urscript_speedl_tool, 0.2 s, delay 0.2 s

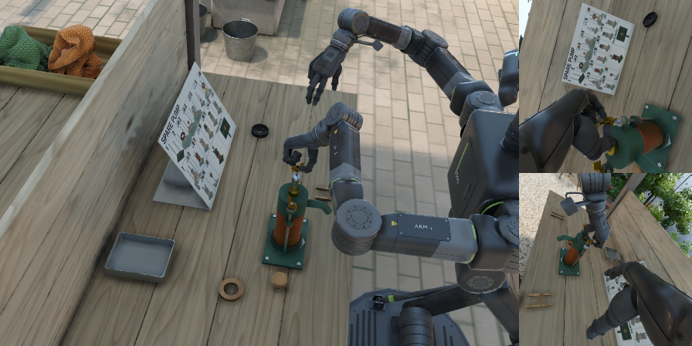R 243 895 1229, -6 100 -7, -66 -9 -75, 96, tips 15 -12 123, 24 103 125, 7 106 125, -10 40 66, -21 39 60. L 157 983 990, -15 94 -31, 76 -10 -64, 4, tips 18 -32 107, 19 -59 108, 6 -44 68, -10 -42 60, -21 -41 54. Base. Camera 2000, 4 71 70, 100 -6 0

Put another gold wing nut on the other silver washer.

speedl(in_tool([0.000, 0.000, 0.000, 0.00, 0.00, 0.00]), a=5) # right
rq_move(0) # right
set_thumb([0.000, 0.000, 0.000]) # right
set_index([0.000, 0.000, 0.000]) # right
set_middle([0.000, 0.000, 0.000]) # right
set_ring([0.000, 0.000, 0.000]) # right
set_little([0.000, 0.000, 0.000]) # right
speedl(in_tool([0.003, -0.006, -0.002, -0.06, 0.01, 0.02]), a=5) # left
rq_move(251) # left
set_thumb([0.000, 0.000, 0.000]) # left
set_index([0.000, 0.000, 0.000]) # left
set_middle([0.000, 0.000, 0.000]) # left
set_ring([0.000, 0.000, 0.000]) # left
set_little([0.000, 0.000, 0.000]) # left
set_base([0.000, 0.000, 0.00])
